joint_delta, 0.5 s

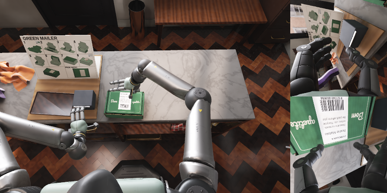R joints 78 20 -93 70 -60 3 54, 623 -13 967, 6 37 -93, 7 92 37, 71, tips 0 -45 145, 23 103 129, 0 44 147, -23 103 129. L joints 90 41 -140 139 -25 -102 156, 462 225 1044, 89 17 -43, -42 -8 -90, 34, tips 0 27 145, 23 -25 146, 0 -25 147, -23 -25 146. Torso joints 870. Base. Camera 156 -100 1940, 40 -2 -92, -4 -100 1

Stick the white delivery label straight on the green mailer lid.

R489499484498523497498501t500500500i500500501m500500500r500500500 L501500500498499503501499t500500500i500500500m500500500r500500500
